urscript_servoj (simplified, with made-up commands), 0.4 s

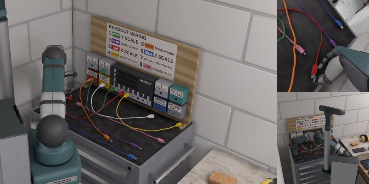R joints -72 59 64 52 -137, 295 625 8, 55 37 -75, -68 -33 -66, 18, tips 12 8 124, 20 43 118, 5 40 64. Torso joints 732. Base. Camera -255 -1235 1118, 41 78 -48, 90 -43 6
servoj([-1.2627, 1.0262, 1.1141, 0.8989, -2.3901])
rq_move(207)
set_thumb([0.012, 0.008, 0.124])
set_index([0.020, 0.043, 0.118])
set_middle([0.005, 0.040, 0.064])
set_torso([0.732])
set_base([0.000, 0.000, 0.0000])

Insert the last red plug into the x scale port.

servoj([-1.2608, 1.0535, 1.0587, 0.9116, -2.1294])
rq_move(206)
set_base([0.000, 0.000, 0.0003])
